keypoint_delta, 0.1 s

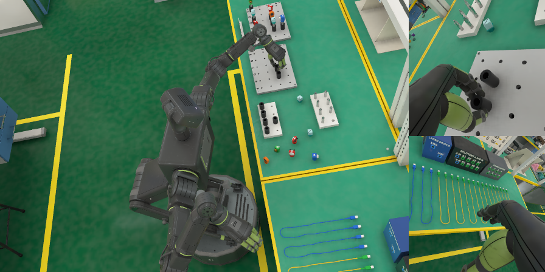R -128 1418 495, 0 100 0, 88 0 -48, 96, tips 15 -12 123, 21 106 124, 4 106 125, -13 107 122, -28 104 102. L 66 1704 1503, 0 100 0, -77 0 64, 16, tips 15 -31 124, 24 -63 125, 6 -62 125, -10 -42 56, -22 -42 51. Camera 1750, -16 83 54, 98 19 0

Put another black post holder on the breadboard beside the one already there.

R500500500500500500500500500 L500500500511500491489500509t500494499i500503499m500503499r500500500l501501500
